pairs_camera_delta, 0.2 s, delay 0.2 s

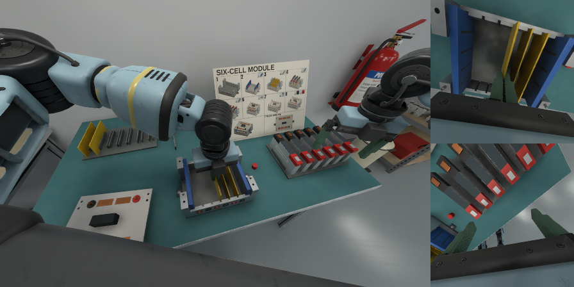R 355 16 409, 0 68 74, 96 20 -19, 110. L -1 99 441, 0 68 73, 97 -18 17, 2. Base. Head 9 48. Camera 476, 0 -67 -74

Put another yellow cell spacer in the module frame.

R: position x=+0 y=+0 z=+0 | L: position x=+0 y=+16 z=+17 rotation rx=+0.4 ry=+0.0 rz=+0.0 grip=+13 | base forward=+0 left=+0 turn_left=+0.0
